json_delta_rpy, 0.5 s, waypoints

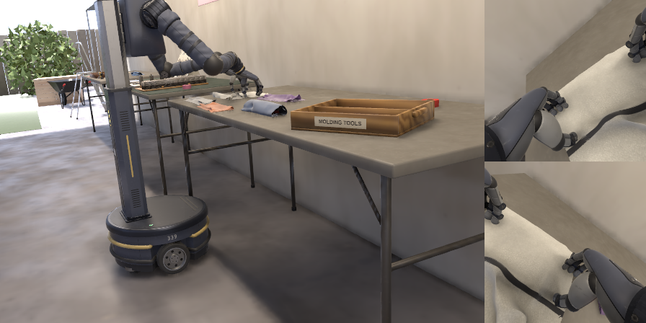R 551 -102 815, 2 5 -100, 99 -10 2, 52, tips 15 14 124, 21 80 125, 4 81 125, -12 79 121, -28 80 110. L 573 96 815, 1 -5 -100, -100 10 -2, 52, tips 14 -13 124, 21 -80 125, 4 -81 125, -13 -79 122, -28 -80 109. Base. Camera -506 -2321 1086, 39 89 -25, 90 -42 -8

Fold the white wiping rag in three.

{"right": {"position": {"x": 0.4, "y": 0.2, "z": -5.6}, "rotation": {"roll": -0.1, "pitch": -0.1, "yaw": 0.0}, "grip": 0.17, "thumb": {"thumb_x": 1.4, "thumb_y": 24.0, "thumb_z": -3.5}, "index": {"index_x": 0.0, "index_y": -14.6, "index_z": -1.8}, "middle": {"middle_x": 0.1, "middle_y": -10.7, "middle_z": -1.2}, "ring": {"ring_x": 0.0, "ring_y": -9.1, "ring_z": 0.0}, "little": {"little_x": -0.1, "little_y": -9.2, "little_z": 0.0}}, "left": {"position": {"x": 0.1, "y": 0.1, "z": -5.6}, "rotation": {"roll": 0.0, "pitch": 0.1, "yaw": 0.1}, "grip": 0.17, "thumb": {"thumb_x": 1.6, "thumb_y": -23.8, "thumb_z": -3.6}, "index": {"index_x": 0.0, "index_y": 14.9, "index_z": -1.9}, "middle": {"middle_x": 0.1, "middle_y": 11.4, "middle_z": -1.2}, "ring": {"ring_x": 0.0, "ring_y": 10.0, "ring_z": 0.0}, "little": {"little_x": 0.0, "little_y": 9.8, "little_z": 0.0}}, "base": {"forward": 0.1, "left": 0.0, "turn_left": 0.0}}
